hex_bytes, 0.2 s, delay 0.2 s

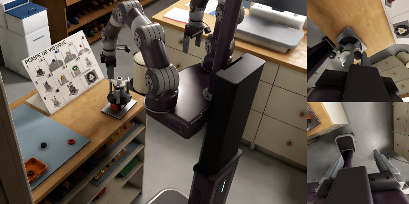R 247 849 1539, 0 100 0, 67 0 74, 94. L -157 970 1433, -1 100 1, -20 -1 98, 25. Base. Camera 1159, 4 62 78, 100 -6 0

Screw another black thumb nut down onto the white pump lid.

8008008008008008000007FF8007FB800800800FFB800800800
